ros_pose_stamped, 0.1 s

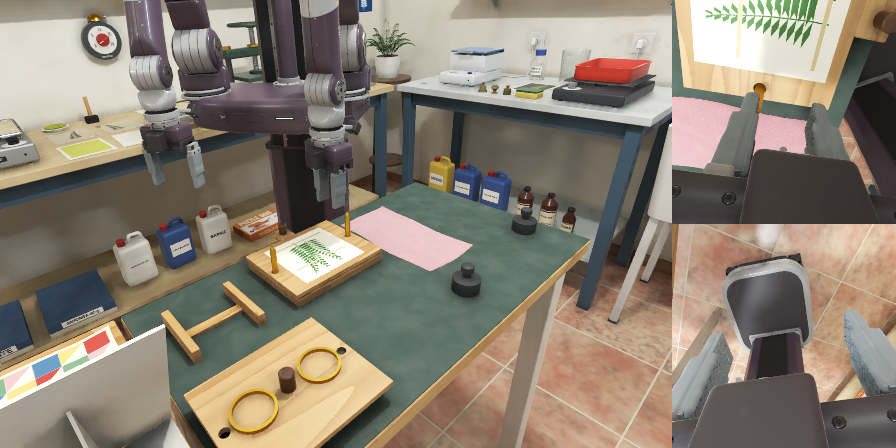R 328 -122 160, 0 0 -100, 0 -100 0, 94. L 286 217 123, 1 -1 -100, -54 -84 1, 40. Base. Camera 1038 473 490, -83 -28 -48, -29 96 -5
right_pose: {position: {x: 0.3279, y: -0.1217, z: 0.1600}, orientation: {x: -1.000, y: 0.000, z: 0.001, w: 0.000}}
right_gripper: {position: 0.0940}
left_pose: {position: {x: 0.2861, y: 0.2166, z: 0.1232}, orientation: {x: 0.960, y: -0.282, z: 0.005, w: 0.005}}
left_gripper: {position: 0.0403}
base: {forward: 0.0000, left: 0.0000, turn_left: 0.000}

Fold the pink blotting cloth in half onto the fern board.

right_pose: {position: {x: 0.3282, y: -0.1215, z: 0.1600}, orientation: {x: -1.000, y: 0.000, z: 0.001, w: 0.000}}
left_pose: {position: {x: 0.2770, y: 0.2483, z: 0.1234}, orientation: {x: 0.960, y: -0.281, z: 0.003, w: 0.001}}
base: {forward: 0.0000, left: 0.0001, turn_left: 0.000}
